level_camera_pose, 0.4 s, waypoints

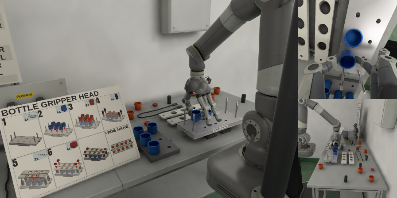R 203 436 935, 1 100 -1, 63 -2 -78, 38, tips 0 -32 175, 30 102 174, 0 30 178, -30 95 176. Base. Camera 524, -1 36 93, 100 4 0
R551609484501600499563498422038t500500500i500500500m500500500r500500500 B500500500

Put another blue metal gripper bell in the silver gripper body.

R551610483501600499563498422023t500530489i500507495m500456480
